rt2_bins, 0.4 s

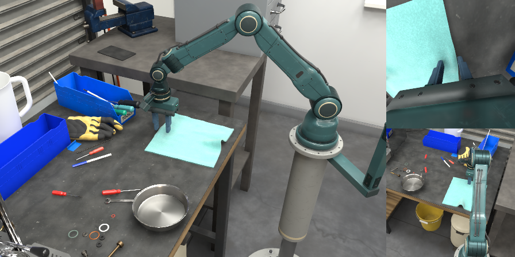R 472 -235 921, 0 0 -100, 76 -66 0, 34. Camera 741 771 1675, -29 -75 -59, -94 35 0

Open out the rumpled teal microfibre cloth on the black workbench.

0 125 133 147 128 128 127 176
